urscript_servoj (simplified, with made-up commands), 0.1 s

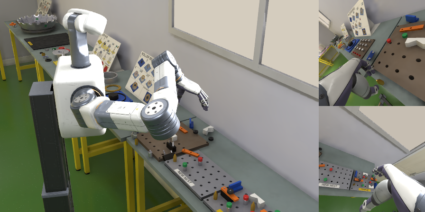R joints 108 50 -81 128 -103 93 -103, 461 -150 454, 0 0 -100, 100 0 0, 96, tips 15 -12 123, 21 106 124, 4 106 125, -13 107 122, -28 104 102. L joints -23 28 -15 130 -19 -109 101, 287 341 60, 0 3 -100, -15 -99 -3, 35, tips 15 -22 124, 23 -72 125, 7 -72 125, -10 -40 66, -21 -39 59. Torso joints 887. Base. Camera 133 -1459 1126, 14 88 -44, 99 -16 -1
right: servoj([1.8855, 0.8717, -1.4154, 2.2411, -1.7987, 1.6229, -1.7939])
right: rq_move(0)
right: set_thumb([0.015, -0.012, 0.123])
right: set_index([0.021, 0.106, 0.124])
right: set_middle([0.004, 0.106, 0.125])
right: set_ring([-0.013, 0.107, 0.122])
right: set_little([-0.028, 0.104, 0.102])
left: servoj([-0.3943, 0.4944, -0.2587, 2.2629, -0.3371, -1.9037, 1.7541])
left: rq_move(163)
left: set_thumb([0.015, -0.022, 0.124])
left: set_index([0.023, -0.072, 0.125])
left: set_middle([0.007, -0.072, 0.125])
left: set_ring([-0.010, -0.040, 0.066])
left: set_little([-0.021, -0.039, 0.059])
set_torso([0.887])
set_base([0.000, 0.000, 0.0000])

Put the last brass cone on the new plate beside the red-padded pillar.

left: servoj([-0.3947, 0.4915, -0.2639, 2.2480, -0.3415, -1.8907, 1.7600])
left: set_thumb([0.015, -0.023, 0.124])
set_base([0.000, 0.000, 0.0002])
